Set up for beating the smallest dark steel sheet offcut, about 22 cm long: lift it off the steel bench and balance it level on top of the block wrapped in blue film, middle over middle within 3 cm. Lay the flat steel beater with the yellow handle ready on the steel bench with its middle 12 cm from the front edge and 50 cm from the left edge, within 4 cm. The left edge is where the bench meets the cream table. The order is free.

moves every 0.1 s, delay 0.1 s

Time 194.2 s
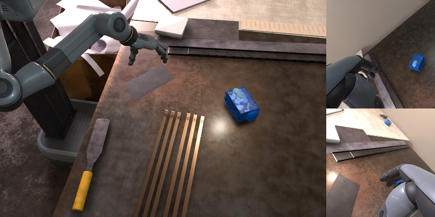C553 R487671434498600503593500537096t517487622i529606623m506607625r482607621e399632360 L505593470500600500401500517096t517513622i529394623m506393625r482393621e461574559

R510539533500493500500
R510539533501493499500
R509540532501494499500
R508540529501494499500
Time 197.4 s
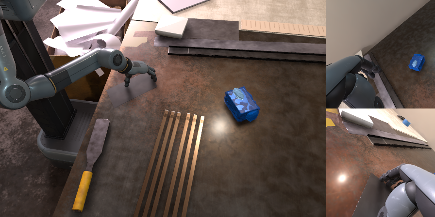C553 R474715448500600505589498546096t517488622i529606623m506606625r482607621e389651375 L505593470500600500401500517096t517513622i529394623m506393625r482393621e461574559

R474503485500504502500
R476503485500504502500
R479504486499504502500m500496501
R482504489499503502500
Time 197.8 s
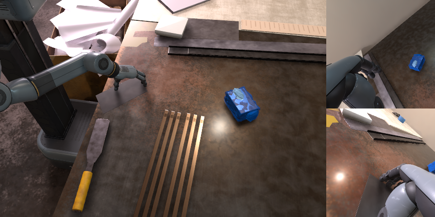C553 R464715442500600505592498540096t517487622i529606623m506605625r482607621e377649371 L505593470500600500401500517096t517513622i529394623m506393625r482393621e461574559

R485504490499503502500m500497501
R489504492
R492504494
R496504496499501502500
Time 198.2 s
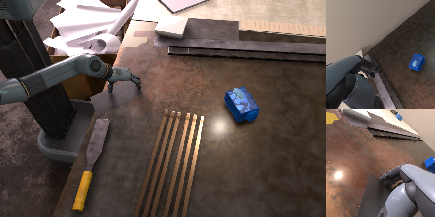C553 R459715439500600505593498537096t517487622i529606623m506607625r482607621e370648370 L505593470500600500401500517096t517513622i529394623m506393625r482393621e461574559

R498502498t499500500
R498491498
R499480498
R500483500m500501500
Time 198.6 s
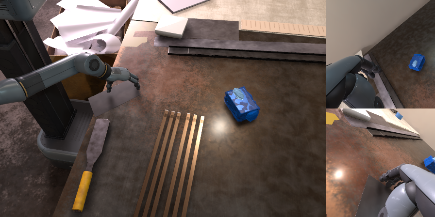C553 R458712438499600504593499537096t517487622i529606623m506603626r482607621e369647369 L505593470500600500401500517096t517513622i529394623m506393625r482393621e461574559

R500493500m500504499
hold
hold
hold
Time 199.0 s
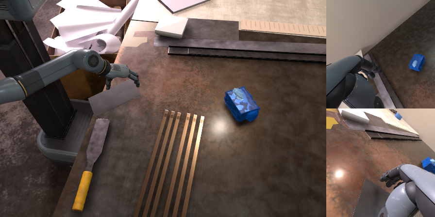C553 R458709438499600504593500536096t517487622i529606623m506606625r482607621e370645367 L505593470500600500401500517096t517513622i529394623m506393625r482393621e461574559

hold
hold
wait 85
R501504499501495500500
R502508497501490500500
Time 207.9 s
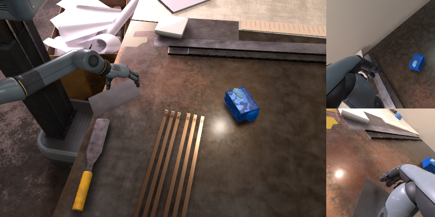C553 R458709438499600505593500537096t517487622i529606623m506607625r482607621e370645367 L505593470500600500401500517096t517513622i529394623m506393625r482393621e461574559

R502509496500489500500
R502507497500492500500
R501508497500496500500
R499509499
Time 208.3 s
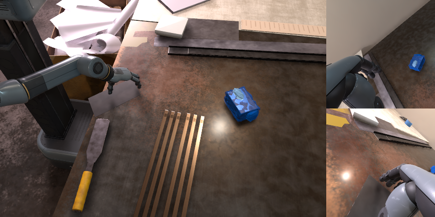C553 R459713436498600505587499550096t517487622i529606623m506607625r482607621e375642364 L505593470500600500401500517096t517513622i529394623m506393625r482393621e461574559

R499508501
R499507501
R496507499500500501500m500501500
R494506498
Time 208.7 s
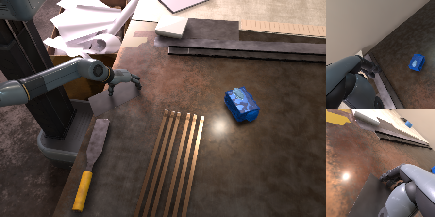C553 R459715436500600505587498550096t517487622i529606623m506606624r482607621e374643364 L505593470500600500401500517096t517513622i529394623m506393625r482393621e461574559

R494505498t501500500m500500501
R493504498
R491504497t501499500m500497501
R490504496500501502500m500495502
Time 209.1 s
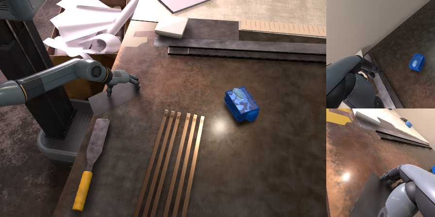C553 R457715436499600505586498550096t517488622i529606623m506612624r482607621e373642364 L505593470500600500401500517096t517513622i529394623m506393625r482393621e461574559

R489504494500502502500m500494502
R489504493499502501500m500492502
R490505493499502501500m500491502
R492505494m500490502
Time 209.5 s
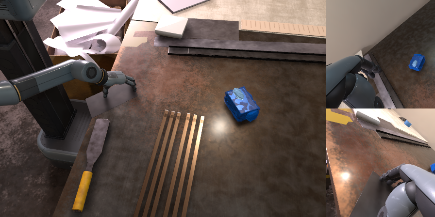C553 R453715434500600505587498549096t517487622i529606623m506612624r482607621e369641363 L505593470500600500401500517096t517513622i529394623m506393625r482393621e461574559

Rt500501500m500490502
R497502497m500489502
R498490498t500502500m500488502e504492493
R499479498t500503500
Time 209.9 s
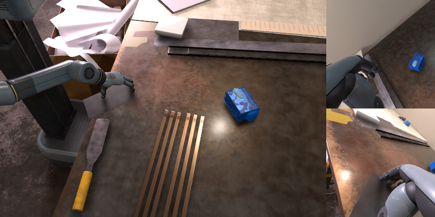C553 R452714433499600505588498548096t517487621i529606623m506607625r482607621e367640363 L505593470500600500401500517096t517513622i529394623m506393625r482393621e461574559

R501482500t500500501m500499500
Rm500505499
Rm500507499
R500500500
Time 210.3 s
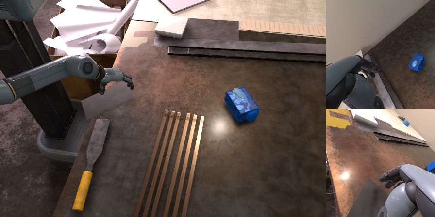C553 R452709433498600505588499548096t517487622i529606623m506603625r482607621e368637360 L505593470500600500401500517096t517513622i529394623m506393625r482393621e461574559

hold
hold
hold
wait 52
R491486497492492496500t500509502i500497501m500497500r500497500
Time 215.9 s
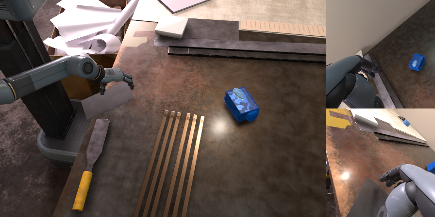C553 R452709433498600505588499548096t517488622i529606623m506607625r482607621e368636360 L505593470500600500401500517096t517513622i529394623m506393625r482393621e461574559

R482475493484483491500t500515502i499492502m500491500r501491500
R475479489481478489500t500517501i499489501m500489500r501488500
R471488486480476489500t500512500i499488500m500489500r501488500
R470494483479476489500t499510500i499490500m500489500r501488500
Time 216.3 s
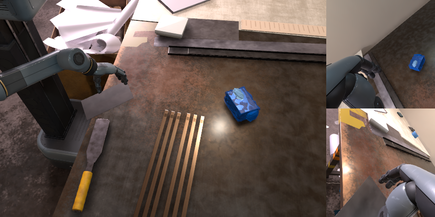C553 R446701429510599487576501565082t517501624i528598625m506599625r483599621e366628355 L505593470500600500401500517096t517513622i529394623m506393625r482393621e461574559

R470497482479476489500t499512500i499489500m500488500r501488500
R471498483479476488500t500514500i499488500m500488500r501488500
R470498484479476488500i499490500m500488500r501488500
R471498484479477489500t500502500i499489500m500488500r501489500
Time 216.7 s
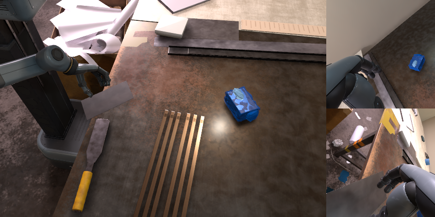C553 R433699421536586465549514586054t517515624i527584625m506585625r484584621e359616351 L505593470500600500401500517096t517513622i529394623m506393625r482393621e461574559

R471499483479477489500t500501500i500495500m500495500r500495500
R473501483479476488500t500501500i500495500m500495500r500496500
R476503484479476488500t500506499i500497499m500499499
R479505486479476488500t500501500i500498500m500498500
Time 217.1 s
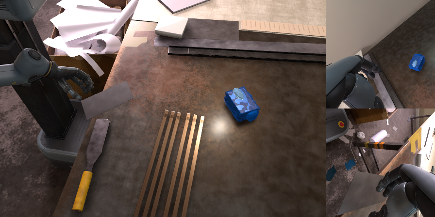C553 R422698414564565459521537591040t517519624i526575625m506576625r485575621e354604350 L505593470500600500401500517096t517513622i529394623m506393625r482393621e461574559

R482508488479476488500t500504499i500496499m500498499e500493499
R485512490479476488500t500499500i500500501m500499500e500501500
R489515491479476488500i500501500e499507501
R490518493479477489500i500502500
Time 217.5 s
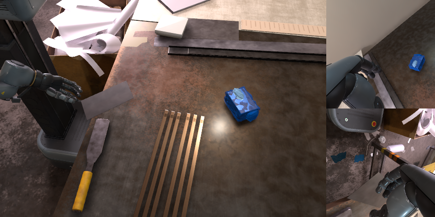C553 R414701409589536473497566575034t517522623i526572625m506573624r485573621e352602350 L505593470500600500401500517096t517513622i529394623m506393625r482393621e461574559

R491519494479477489500
R492518493479476488500
R493517493479476488500
R494517494479477489500
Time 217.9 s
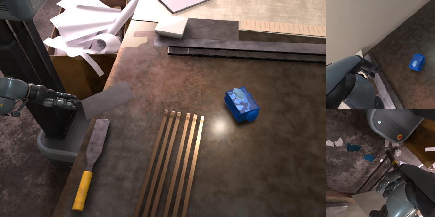C553 R411707407599516495489586550036t517521623i526573625m506573624r485573621e352607351 L505593470500600500401500517096t517513622i529394623m506393625r482393621e461574559

R496517495480477489500
R500517496481478490500
R504516497483481491500
R505513499486484492500
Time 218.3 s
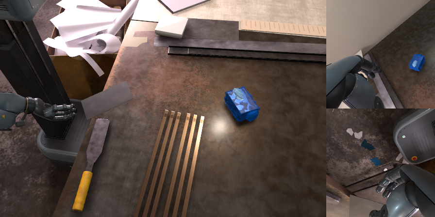C553 R409715406596502527492598518036t517521623i526573625m506573624r485573621e353612352 L505593470500600500401500517096t517513622i529394623m506393625r482393621e461574559

R504510500489487494500
R502506501494493497500
hold
hold
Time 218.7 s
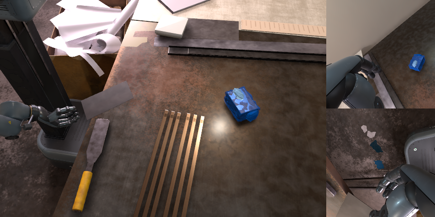C553 R410719406589499545500600501036t517521623i526573625m506573624r485573621e354616353 L505593470500600500401500517096t517513622i529394623m506393625r482393621e461574559

hold
R509498504t500504500i500496500m500496500r500495500
R518497507
R522498509t500504500i500496500m500496500r500495500
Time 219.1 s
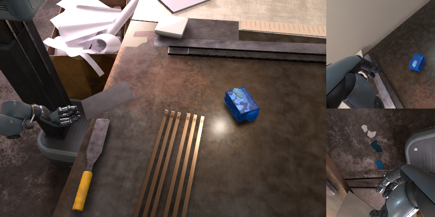C553 R414718408589500545500600501031t517523623i526571625m506570624r485570621e355617353 L505593470500600500401500517096t517513622i529394623m506393625r482393621e461574559

R522500510500500501500t500504500i500496500m500496500r500496500
R519500509i500496500m500496500
R515499507t500499500i500501500m500501500
R508499504t500506499i500497500m500499500
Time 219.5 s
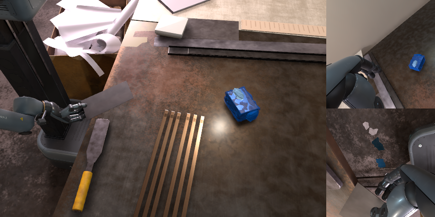C553 R422718411589500545499600501023t517527623i525567625m506567624r486566621e356619353 L505593470500600500401500517096t517513622i529394623m506393625r482393621e461574559

Rt500501500i500498500m500498500
Rt500504500m500498500
Rt501510497i499494498m500496499
Rt500502500i500497500m500497500r500497500
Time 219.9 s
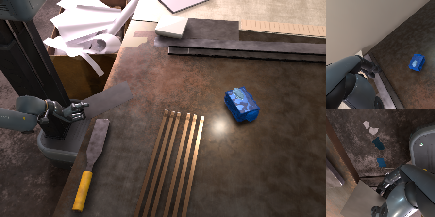C553 R423718412589500545499600501019t517529623i525565624m506566624r486566621e356620353 L505593470500600500401500517096t517513622i529394623m506393625r482393621e461574559

Rt500502501i500497501m500496501r500495500
Ri500499501m500496501r500495500
Rt500501501i500496500m500495500r500494500
Rt500504500i499494500m500494500r500494500
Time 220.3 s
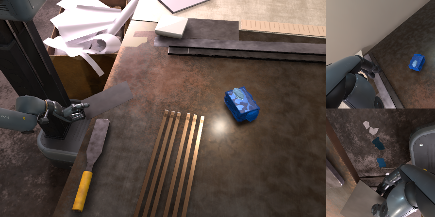C553 R423718412589500545499600501011t517533624i525561625m506560625r486560621e356620353 L505593470500600500401500517096t517513622i529394623m506393625r482393621e461574559

Rt500505500m500494500r501494500
Rt500505500i500495500m500495500r501494500
Rt500505500i499494500m500495500r500495500
Rt500505500m500499500r500499499
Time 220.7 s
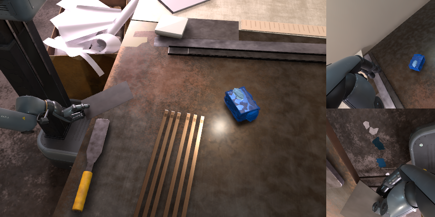C553 R423718412589500545499600501001t517538624i524555625m506555625r487554622e356620353 L505593470500600500401500517096t517513622i529394623m506393625r482393621e461574559

Rt500505498i500496498m500498498r500498499
Rt502516493i499491495m500495497r500496498
Rt503526487i499485492m500491495
Rt504528486i499484492m500491496r500496498
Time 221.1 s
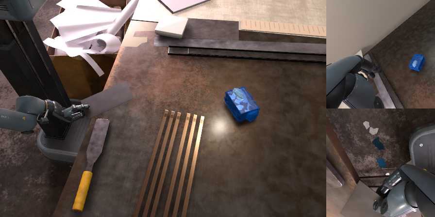C553 R423718412589500545499600501000t517540623i524553624m506553624r487553621e356620353 L505593470500600500401500517096t517513622i529394623m506393625r482393621e461574559

Rr500496498
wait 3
R499491500500500500500
R500481500
R505472500500500499500
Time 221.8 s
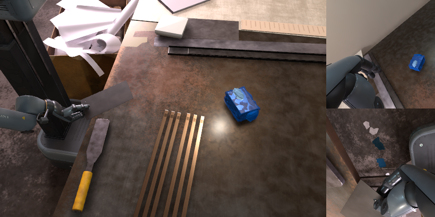C553 R423717412589501545499600501000t517541623i524553624m506553624r487552620e356619353 L505593470500600500401500517096t517513622i529394623m506393625r482393621e461574559

R511463500501501498500
R517456500502502497500
R523452500502502496500
R533458499502502496500 L500500500
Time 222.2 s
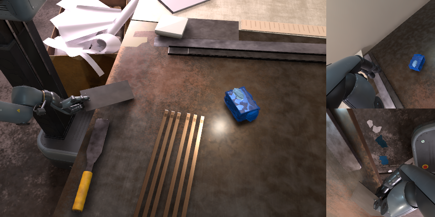C553 R427701411590499544501600501000t517541623i524553624m506553624r487551620e356607350 L505593470500600500401500517096t517513622i529394623m506393625r482393621e461574559

R542468497502503497500r500498500
R549479496502504498500
R551488496502505499500
R552495498501505500500e512526502
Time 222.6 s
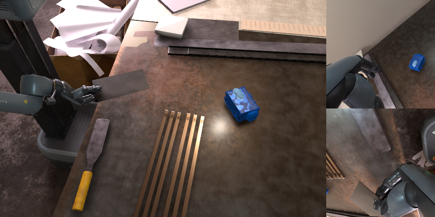C553 R445687410592495540504600504000t517541623i524553624m506553624r487551621e360602348 L505593470500600500401500517096t517513622i529394623m506393625r482393621e461574559

R551500500501505501500r500497499e518528502
R553501501501505501500
R554500500501505501500
R554500499501505501500
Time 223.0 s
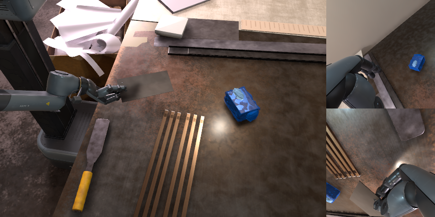C553 R468686409594495533503600505000t517541623i524553624m506553624r487551621e368613349 L505593470500600500401500517096t517513622i529394623m506393625r482393621e461574559

R553501498500505501500
R552502497500505501500
R552502497500505501500
R552500498501505501500
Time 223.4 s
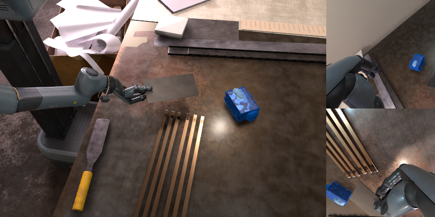C553 R491686408596496526502600506000t517541623i524553624m506553624r487551621e384620351 L505593470500600500401500517096t517513622i529394623m506393625r482393621e461574559

R551498499501505501500
R550498500500505501500
R550498500500505501500
R550498499501505501500
